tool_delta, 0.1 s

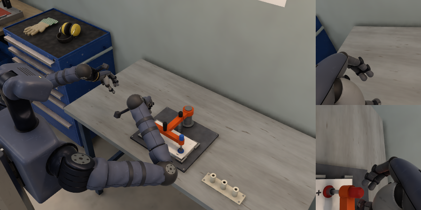R -58 1015 1088, 43 90 10, -22 -1 97, 24, tips 14 26 125, 24 65 125, 6 66 125, -10 43 56, -22 41 51. L -239 988 1269, 45 89 -6, -13 0 -99, 42, tips 15 -18 124, 23 -75 125, 6 -76 125, -10 -40 66, -21 -39 60. Base. Camera 1172, -1 66 75, 100 1 0

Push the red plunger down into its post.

R482491469501500501525t501488500i500514500m500513500r500498505l500498505 L500500500t500501500i500500500m499500500r500500499l501500500 B500500500
